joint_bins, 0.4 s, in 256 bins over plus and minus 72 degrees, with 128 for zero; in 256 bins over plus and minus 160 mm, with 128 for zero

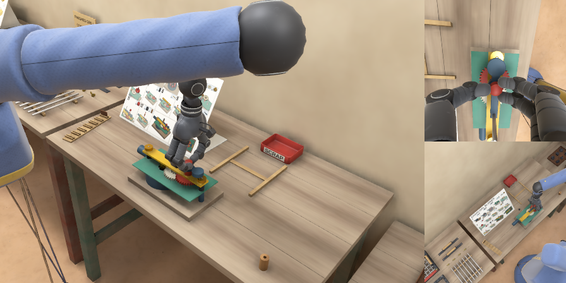R joints 112 51 -127 130 -68 1 -24, 554 -298 129, -5 -1 -100, -99 -14 5, 11, tips 0 -19 157, 15 14 159, -15 15 160. Torso joints 755. Base. Camera -59 -1086 889, 55 62 -56, 76 -65 4

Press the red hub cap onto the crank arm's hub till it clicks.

129 128 128 129 127 129 128 0 128 128 128 128 128 128 128 128 128 128 128 128 128
